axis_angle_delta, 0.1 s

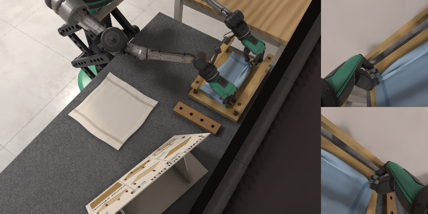R 779 -94 54, 20 0 -98, 98 0 20, 0, tips 15 35 125, 24 49 125, 7 51 127, -10 43 56, -22 42 51. L 781 140 52, 20 0 -98, -98 0 -20, 1, tips 16 -30 124, 23 -46 124, 6 -46 125, -10 -43 56, -22 -42 51. Base. Camera 924 -774 1077, -30 42 -86, 82 57 0

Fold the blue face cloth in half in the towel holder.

right position: 0.1 0.0 -0.1; rotation: -0.24 -0.96 0.12 0.1; gripper: 0.0; thumb: 0.1 1.3 -0.4; index: -0.2 -0.6 -0.2; middle: -0.1 -0.8 -0.4; ring: -0.1 0.0 0.1; little: 0.0 0.0 0.0
left position: 0.1 0.1 -0.2; rotation: 0.96 0.01 0.29 0.1; gripper: 0.0; thumb: 0.0 -0.9 -0.2; index: -0.1 0.3 -0.1; middle: -0.1 0.4 -0.2; ring: 0.0 0.0 0.0; little: 0.1 0.1 0.1
base: 0.0 0.0 0.0
